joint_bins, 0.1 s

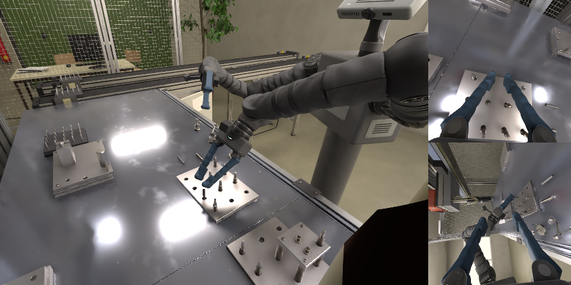R joints 53 35 -32 96 -91 74 18, 589 -50 215, 15 96 -22, 13 -24 -96, 63. L joints 121 35 -133 113 -146 79 98, 635 247 74, 65 27 -71, 48 -87 12, 20. Camera 677 728 484, -13 -85 -51, -99 15 0

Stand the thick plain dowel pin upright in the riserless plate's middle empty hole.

128 128 128 128 128 128 128 129 126 128 135 121 140 129 128 54
